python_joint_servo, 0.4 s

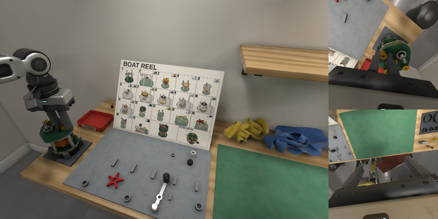R joints 131 64 -98 100 -66 115 -140, 370 -330 363, 0 0 -100, 0 -100 0, 110. L joints 106 72 -110 90 95 -85 -148, 438 434 136, 0 0 -100, -25 97 0, 19. Torso joints 419. Base. Head 13 36. Camera 125 20 483, 79 18 -58, 23 -97 0
right.servo_j([2.289, 1.125, -1.707, 1.754, -1.152, 2.011, -2.439])
right.gripper.move(0.110)
left.servo_j([1.843, 1.258, -1.922, 1.576, 1.653, -1.478, -2.590])
left.gripper.move(0.019)
torso.move(0.419)
base.move(0.000, 0.000, 0.000)
head.move(0.229, 0.621)

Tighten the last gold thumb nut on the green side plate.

left.servo_j([1.823, 1.260, -1.896, 1.576, 1.647, -1.485, -2.892])
left.gripper.move(0.000)
